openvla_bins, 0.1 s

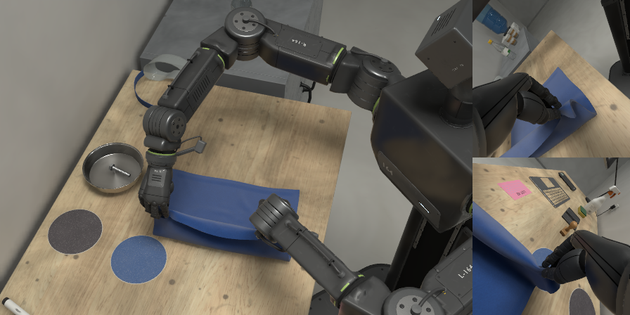R -156 118 1312, -1 66 75, -19 74 -64, 0, tips 11 31 105, 18 43 106, 2 43 106, -10 38 103, -23 40 92. L 86 155 1281, -7 65 76, -19 73 -65, 0, tips 12 -33 105, 20 -43 106, 4 -44 106, -11 -38 103, -24 -40 91. Camera 1175, 0 -65 -76

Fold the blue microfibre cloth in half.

131 118 139 128 128 128 0 128 128 128 128 128 128 128 128 128 128 128 128 128 128 128 131 119 139 129 124 131 0 128 128 128 128 128 128 128 128 128 128 128 128 128 128 128
